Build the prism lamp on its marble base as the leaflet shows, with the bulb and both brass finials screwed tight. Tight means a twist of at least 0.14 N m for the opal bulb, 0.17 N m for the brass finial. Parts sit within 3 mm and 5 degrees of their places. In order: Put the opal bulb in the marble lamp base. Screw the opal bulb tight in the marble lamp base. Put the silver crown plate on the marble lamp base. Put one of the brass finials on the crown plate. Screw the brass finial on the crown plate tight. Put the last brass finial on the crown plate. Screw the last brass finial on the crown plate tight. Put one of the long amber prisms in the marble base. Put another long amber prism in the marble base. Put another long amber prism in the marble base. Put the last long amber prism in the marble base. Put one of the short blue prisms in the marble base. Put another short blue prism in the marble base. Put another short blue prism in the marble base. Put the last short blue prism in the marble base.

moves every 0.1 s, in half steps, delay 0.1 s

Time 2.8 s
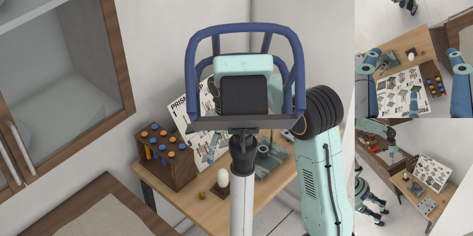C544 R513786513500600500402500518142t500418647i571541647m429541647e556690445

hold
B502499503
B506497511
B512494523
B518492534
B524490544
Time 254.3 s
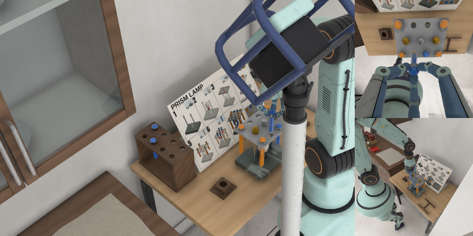C544 R555791551499600500598501520018t500482646i515509646m486508646e580673489

R502554500
R500568502t500512495i488491493m512490493
R498572502t500512494i487491492m513489492
R498564502t500514493i485490491m515488491
R498548500t500516492i483489490m517487489
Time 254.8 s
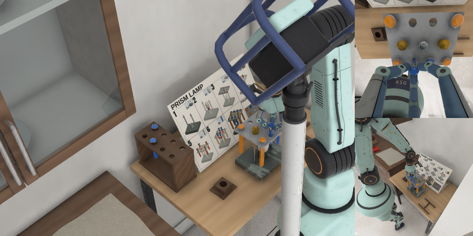C544 R555807551500600500598500520019t500482646i515508646m485508646e574675502

R500532500t500515493i485490492m515489491
R500518500t500512494i489492493m513491493
R500510500
Rt500513494i488491493m514490492
Rt500514493i486489492m515489491
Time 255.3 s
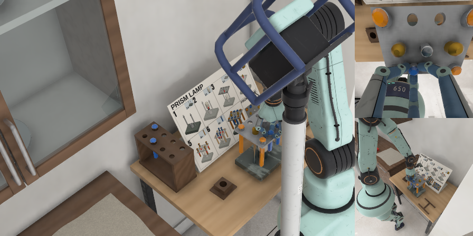C544 R555815551500600500598500520018t500482646i515509646m485508646e571678509

Rt500516492i484488490m517488489
Ri483488490m518487489
Rt500513494i487491492m514490492
Rt500504498i495497498m505497498
Rt500499500i501501500m499501500
Rt500497500i503501500m497502500
Rt500495500i504502500m496502500
Rt500491500i508504500m491505500
Rt500490501i508505501m490506501
Rt500490501i508504501m491506501
R500498500t500492501i506504501m498502500
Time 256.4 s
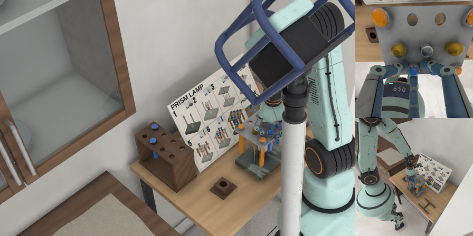C544 R555815551500600500598500520034t500475646i521512646m478512646e571678510

R500478500t500495501i503502501
R492456500t500505499i495497499m506497498
R458450502t500512497i486492496m512493496
R420458506t500504500i499499500m500500501
R396478510t500502500i496498499m503498500
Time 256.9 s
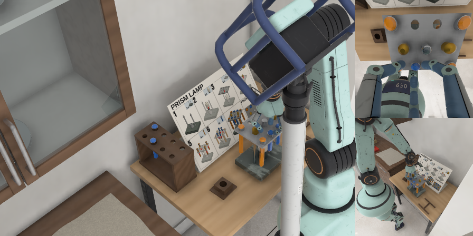C544 R551808551500600501598500520033t500474645i521512645m480512645e573676503

R384494512t500496502i506503502m494503502
R386504514
R390508514
R392508512500502502500
R392508510
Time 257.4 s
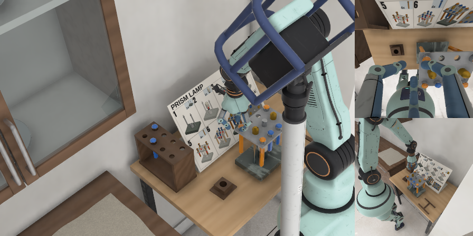C544 R521806554501600500598499521038t500473647i523513646m477513646e561680509

R390508508
R392508508
R390508510
R388506510
R388506510
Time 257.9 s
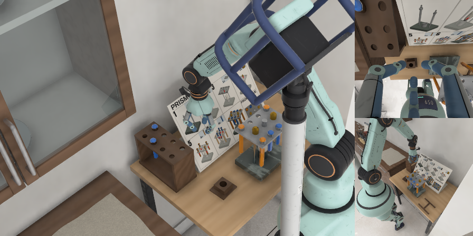C544 R492807556501600500598499520039t500472647i523513646m476514646e544689515

R388508512500502502500
R388512510
R390514508
R402518510
R418522510
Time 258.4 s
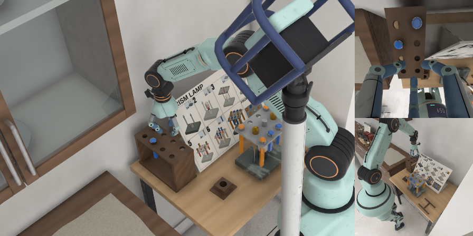C544 R464809558501600500598499519039t500472647i523513646m476514646e525704519

R450522506
R480518504
R498512502
R502508502
hold
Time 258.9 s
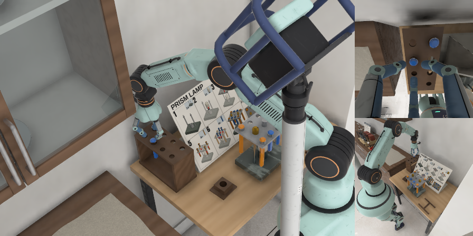C544 R449815559501600500598499519039t500472647i523513646m476514646e517715521

hold
hold
R498518500
R496536500
R496542500
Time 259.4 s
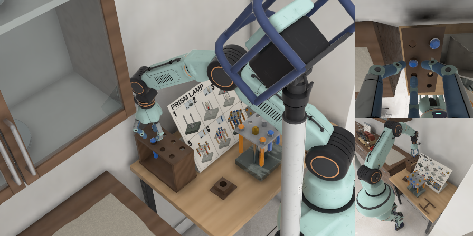C544 R449818559500600500598500519039t500472647i523513646m476514646e517716521

R498534502
R502522500
R502510500
R500504500
hold
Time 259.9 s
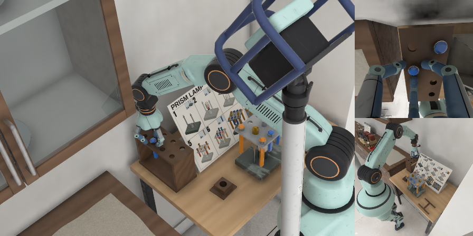C544 R449824560500600500598500519039t500472647i523513646m476514646e515719523

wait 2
Rt500505500i496498500m504498500
hold
Rt500505500i496498500
Rt500505500i496498500m504498500
Rt500505500i496498500m504498500
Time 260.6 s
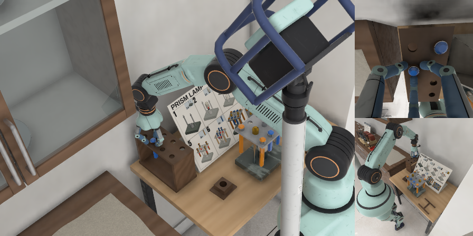C544 R449824560500600500598500519030t500477647i520511646m480512646e515719523

Rt500505500i496498500m504498500
Rt500505500i496498500m504498500
Rt500501500i496498500m499500500
Rt500504498i496498498m504497498
R500500500t500510495i489493494m512493494
